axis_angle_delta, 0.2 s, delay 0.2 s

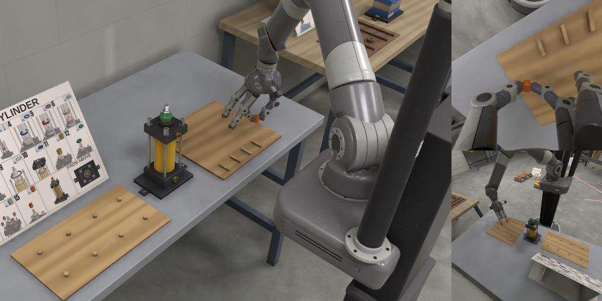R 540 -356 61, 2 2 -100, 50 87 3, 12, tips 0 -18 175, 30 100 175, 0 17 178, -30 100 173. Base. Camera -253 967 1101, 44 -65 -62, -78 -62 10

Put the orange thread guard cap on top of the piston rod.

position: 0.6 4.2 7.5; rotation: 0.01 0.07 1.00 3.3; gripper: 0.0; thumb: 0.0 1.8 -0.8; index: 0.0 -0.4 0.1; middle: 0.0 -2.9 -1.4; ring: 0.0 -0.6 0.3
